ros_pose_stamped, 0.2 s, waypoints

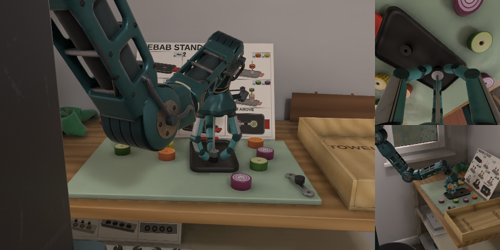R 529 -206 42, 0 -1 -100, -99 -17 0, 31, tips 0 -23 152, 21 12 152, -21 12 152. Camera -232 -166 331, 96 3 -28, 3 -100 0
pose: {position: {x: 0.5289, y: -0.2058, z: 0.0423}, orientation: {x: 0.764, y: -0.645, z: 0.002, w: 0.003}}
gripper: {position: 0.0310}
thumb: {thumb_x: 0.0000, thumb_y: -0.0234, thumb_z: 0.1521}
index: {index_x: 0.0208, index_y: 0.0120, index_z: 0.1524}
middle: {middle_x: -0.0207, middle_y: 0.0120, middle_z: 0.1524}

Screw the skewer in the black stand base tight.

pose: {position: {x: 0.5289, y: -0.2058, z: 0.0423}, orientation: {x: 0.765, y: -0.644, z: 0.001, w: 0.003}}
gripper: {position: 0.0322}
thumb: {thumb_x: 0.0000, thumb_y: -0.0244, thumb_z: 0.1520}
index: {index_x: 0.0210, index_y: 0.0124, index_z: 0.1525}
middle: {middle_x: -0.0202, middle_y: 0.0117, middle_z: 0.1525}
